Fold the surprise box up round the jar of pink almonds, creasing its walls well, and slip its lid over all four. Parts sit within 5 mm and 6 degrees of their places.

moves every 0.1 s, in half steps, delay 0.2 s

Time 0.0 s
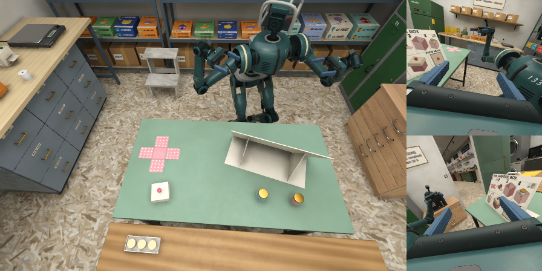C556 R534653454580506441440507420110e490724493 L653669467401508490490506599110e719729511

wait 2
R501498496501500498500
R502494491502498494500
R503488487503496490500
R504486483506496487500e506498487
R505482475509496484500e507496482
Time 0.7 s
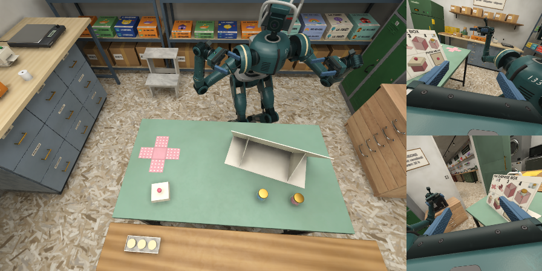C556 R535652453581503442442510419110e489724492 L653669467401508490490506599110e719729511

R506480468508494481500e508498481
R507480461512494476500e510498479
R505482454516494475500e514500475
R506486444519492472500e519502472
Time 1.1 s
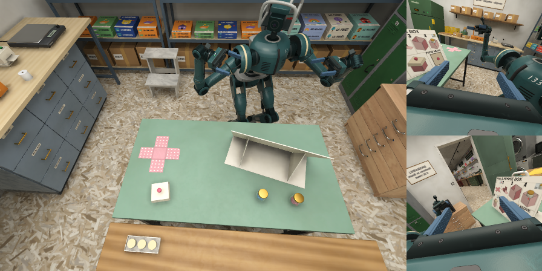C556 R536648446584496445448524418110e491723488 L653669467401508490490506599110e719729511

R509492434524490468500e527508465
R515500424530490468500e534510458
R526506417534488469500e543510450
R541512412539484470500e552508442
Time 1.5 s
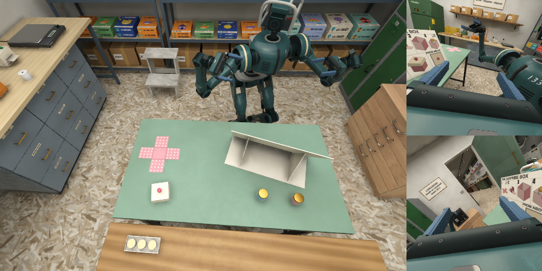C556 R538646432585487450462549422110e496724481 L653669467401508490490506599110e719729511

R561514407540482471500e562504437
R583514406541480477500e569498435
R605512408541478483500e576486433
R631510412540478490500e585474431
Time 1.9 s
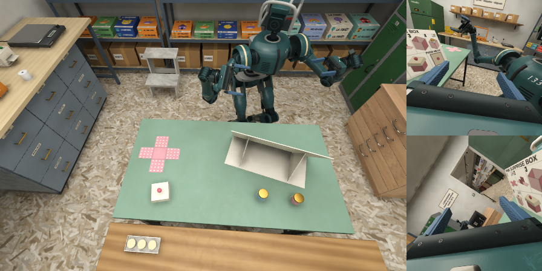C556 R551648413589483457484576437110e509724468 L653669467401508490490506599110e719729511

R653510420537478500500e594460430
R672508431531480513500e601444434
R683508446523482522500e605432442
R689508467517484530500e608422453
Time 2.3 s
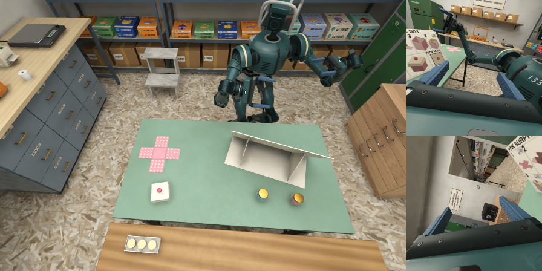C556 R582650395595493469493591458110e529716453 L653669467401508490490506599110e719729511

R690510487509488539500e608414466
R683508504502490547500e605406482
R670510519495492551500e603400493 Le502500501
R650510528490498555500e598396508
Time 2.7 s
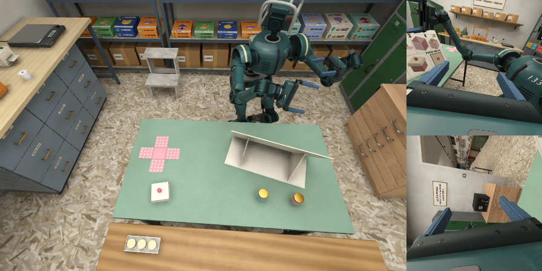C556 R622652391596522480472589464110e552697445 L653669467401508490490506599110e719729511

R627510533486502556500e594398522
R602508535482506555500
R579504534479510553500
R558496528476514550500
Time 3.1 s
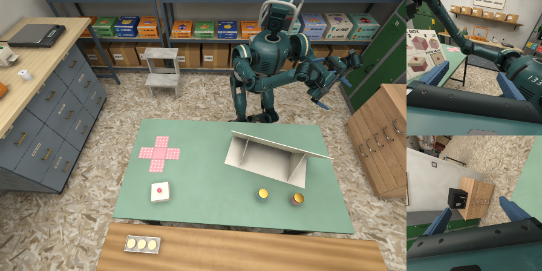C556 R651654397579556476440567457110e572676449 L653669467401508490490506599110e719729511

R537488524474516546500
R520480520473518540500
R507474516474520536500
R500470516476520532500
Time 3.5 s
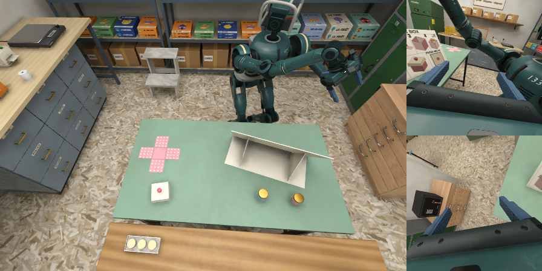C556 R660651403553573456417534456110e586660460 L653669467401508490490506599110e719729511

R495468515477520527500
R490470512481518523500
R488472511484514518500
R491476508487512512500
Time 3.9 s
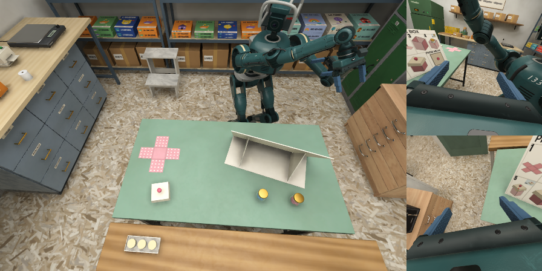C556 R659645406530573438407509465110e594652470 L653669467401508490490506599110e719729511

R495482506491508508500
R496490505496504505500
hold
hold
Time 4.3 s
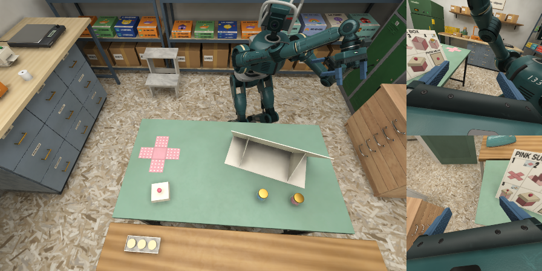C556 R658641407521570432404500471110e597649475 L653669467401508490490506599110e719729511

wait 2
L497500497500502497500
L491500492501504496500
L485498487502506491500e508474488
L482500484503506487500e515458486
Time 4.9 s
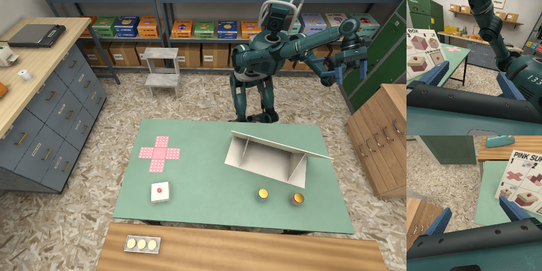C556 R658641407521570432404500471110e597649475 L652669466401509491492506599110e718728510

L480500480503506484500e514448483
L480502475504508480500e511440481
L481504470505506478500e511430481
L486506467507504477500e513424485
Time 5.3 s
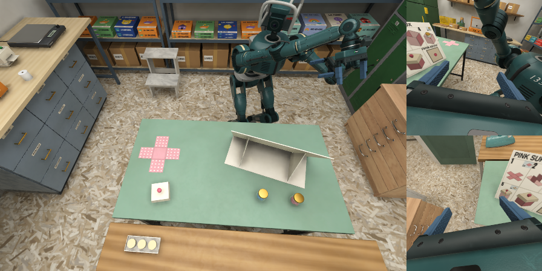C556 R658641407521570432404500471110e597649475 L648669462402521497498504600110e721717506

L494506464506500474500e513420490
L505504460505496473500e511412493
L515504458506492474500e511414502
L526502457505490475500e508412506
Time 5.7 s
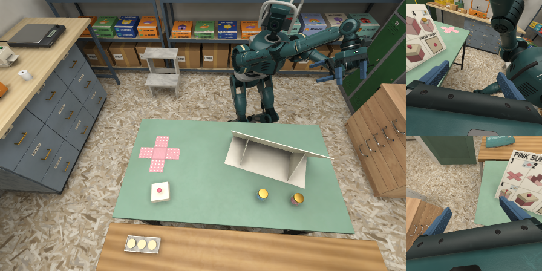C556 R658641407521570432404500471110e597649476 L646670454408539499499500600110e723700503

L538496456504486477500e507416514
L547490461503484479500e507422522
L554486467501482480500e505430522
L557484470499482483500e503438524
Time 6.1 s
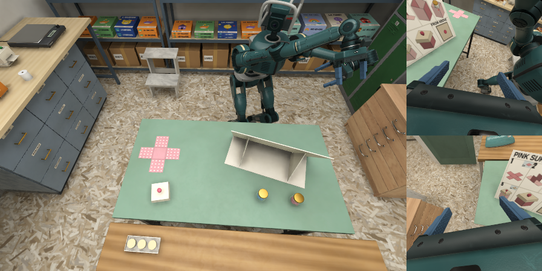C556 R658641407521570432404500471110e597649475 L654669445416554493490497599110e725682506

L556482474499482486500e502446525
L552482482499484489500e502454525
L544482488499486492500e502464520
L533486492500490494500e500476516
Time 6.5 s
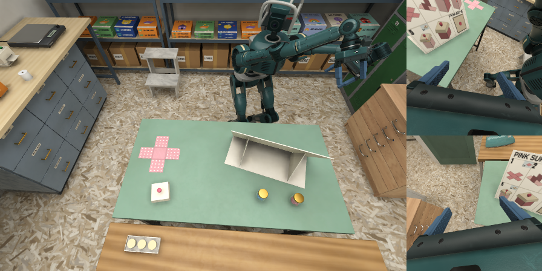C556 R658641407521570432404500471110e597649475 L665666439424563483477499597110e725670511

L521492494498494496500e499486510
L510496498
hold
hold
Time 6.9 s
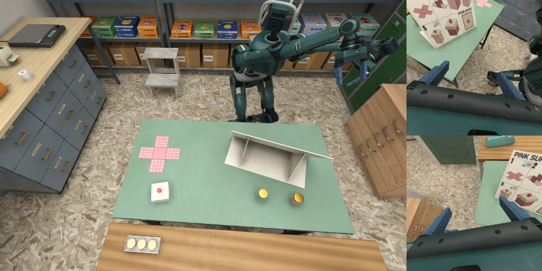C556 R658641407521570432404500471110e597649476 L671663438427565479472501596110e725667513

hold
B500499500
B500497499
B501495498
B501492498
B501490498
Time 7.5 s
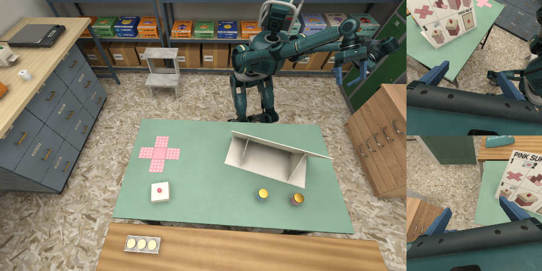C556 R657641407521570432404500471110e596649476 L670663438427565479473501596110e724667513

B501489497
B501487496
B502485496
B502483496
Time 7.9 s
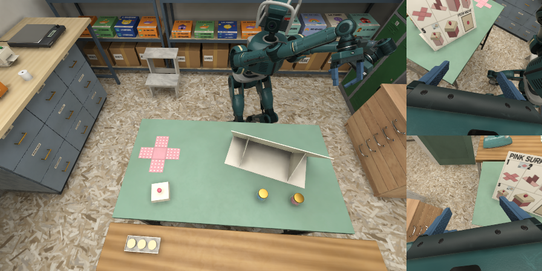C556 R652641405520570432404500472110e591649474 L665663436427565479473501596110e720667510

B502482495
B502480495
B502478494
B503476494
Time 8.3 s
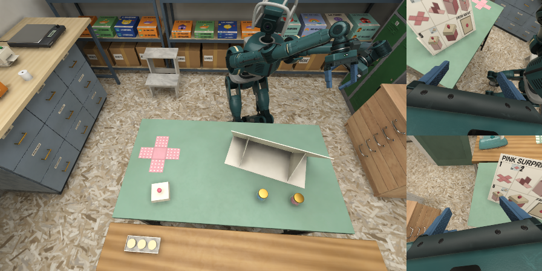C556 R643641401519570431404500473110e583649471 L656663432426565480475501597110e712667505

B503474493
B503473493
B503471492
R500500500 B503470492
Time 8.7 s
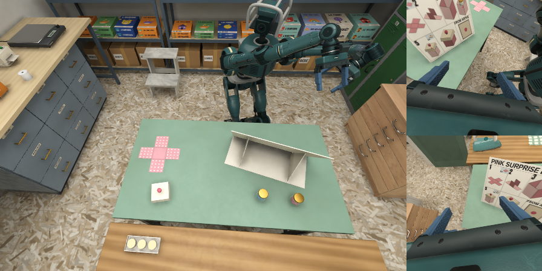C556 R630641397518570431403500475110e571649468 L644663427426565482477501597110e701667499

B503469492
B503468491
B503466491
B504465491
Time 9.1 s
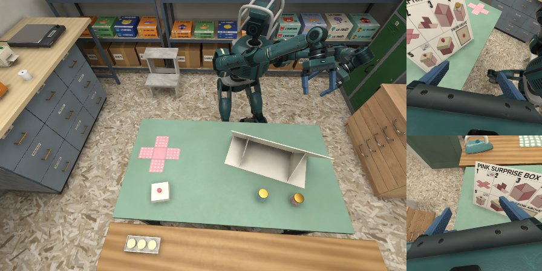C556 R614641391516570431403500477110e557649464 L629663422426565483479501598110e687667492

B504464490
B504463490
B504462490
B504461490
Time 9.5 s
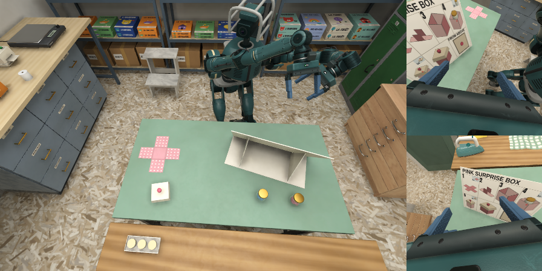C556 R596641386514570430402500480110e540649460 L611663415425565486482501598110e671667484

B504461489
B504460489
B504460489
B504459490
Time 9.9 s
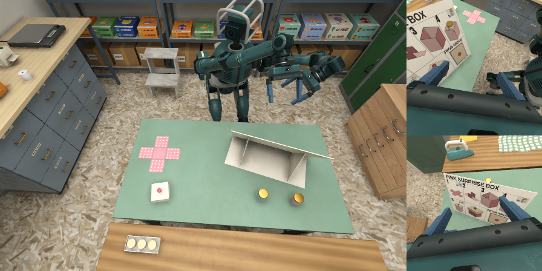C556 R575641380512570430401500483110e521649455 L591663409425565488485501599110e653667476

B504459489
B504459489
B504459489
B504458489
